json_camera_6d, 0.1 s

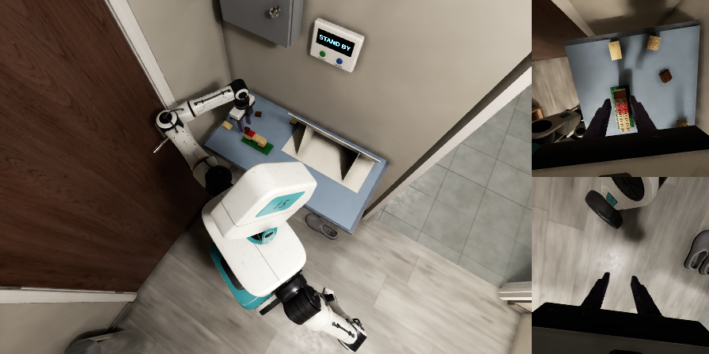R 295 678 1539, 2 40 92, 42 -83 35, 50. L -98 -245 1355, 2 40 92, 54 -78 32, 44. Base. Camera 2128, -2 -40 -92
{"right": {"position": [0.295, 0.678, 1.539], "rotation": [-0.905, -0.382, 0.187, 0.425, -0.834, 0.352], "gripper": 0.050}, "left": {"position": [-0.098, -0.245, 1.355], "rotation": [-0.844, -0.485, 0.228, 0.535, -0.780, 0.323], "gripper": 0.044}, "base": [0.000, 0.000, 0.000]}

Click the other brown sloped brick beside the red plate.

{"right": {"position": [0.295, 0.678, 1.539], "rotation": [-0.905, -0.382, 0.187, 0.425, -0.834, 0.351], "gripper": 0.050}, "left": {"position": [-0.098, -0.245, 1.355], "rotation": [-0.849, -0.478, 0.225, 0.528, -0.784, 0.326], "gripper": 0.044}, "base": [0.000, 0.000, 0.000]}
